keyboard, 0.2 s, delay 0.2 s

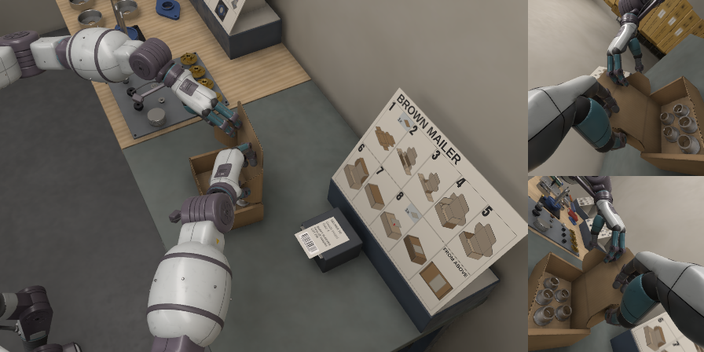R -49 1012 732, 38 84 40, 3 -44 90, 49, tips 22 23 153, 30 92 154, 6 93 154. L -109 1013 893, 54 84 -5, -62 44 65, 47, tips 22 -24 153, 30 -92 155, 5 -91 154. Base. Camera 1201, 0 81 59, 100 0 0

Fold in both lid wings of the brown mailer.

R> a25 r9 s15 k2 e2 j5 x5 thumb -1 0 0 index 0 -4 0 middle 0 -5 0 L> a30 r3 w1 k2 q1 j4 z4 thumb 0 2 0 index 0 -1 0 middle 0 -1 0
